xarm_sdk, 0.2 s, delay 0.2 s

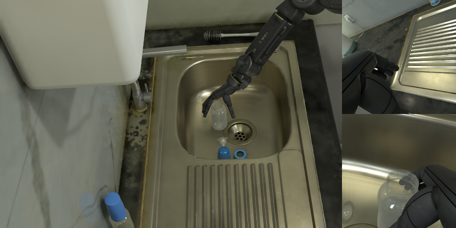R 464 -595 56, 41 32 -85, 61 -80 -1, 81, tips 13 -10 103, 18 89 104, 3 90 105, -11 90 102, -24 88 86. L 566 -52 418, 0 0 -100, -100 0 0, 81, tips 13 10 103, 18 -89 104, 3 -90 105, -11 -90 102, -24 -88 86. Camera 1229 229 1414, -37 -54 -76, -73 67 -12
right.set_servo_cartesian([463.8, -595.4, 56.3, -179.6, -31.6, 37.1])
right.set_gripper_position(850)
right.move_thumb(12.6, -10.4, 103.3)
right.move_index(17.7, 89.1, 104.2)
right.move_middle(3.3, 89.5, 105.2)
right.move_ring(-10.5, 90.0, 102.2)
right.move_little(-23.7, 87.9, 85.7)
left.set_servo_cartesian([566.4, -52.1, 418.3, 179.9, 0.1, -89.9])
left.set_gripper_position(850)
left.move_thumb(12.6, 10.3, 103.3)
left.move_index(17.7, -89.0, 104.3)
left.move_middle(3.3, -89.5, 105.3)
left.move_ring(-10.5, -90.1, 102.1)
left.move_little(-23.6, -87.9, 85.7)

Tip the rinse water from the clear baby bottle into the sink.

right.set_servo_cartesian([462.8, -595.0, 58.2, -179.6, -31.6, 37.2])
right.move_thumb(12.5, -10.3, 103.3)
right.move_index(17.8, 89.0, 104.3)
right.move_middle(3.3, 88.6, 105.3)
right.move_ring(-10.6, 89.9, 102.2)
left.set_servo_cartesian([566.2, -52.2, 418.4, 179.9, 0.0, -89.9])
